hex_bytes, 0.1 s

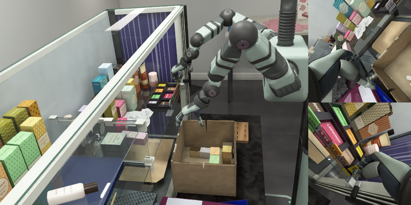R 56 732 1633, 6 97 22, -96 0 27, 0, tips 13 33 105, 17 44 105, 4 46 105, -11 41 102. L 76 725 1147, -1 100 0, 97 1 -24, 81, tips 13 10 103, 18 -89 104, 3 -89 105, -11 -90 102. Base. Camera 1093, -5 46 88, 99 11 0

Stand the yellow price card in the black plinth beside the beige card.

8048028178187FB806FFF800800800800800800800800800800800800800800800800800800000800800800800800800800800800800800800800800800
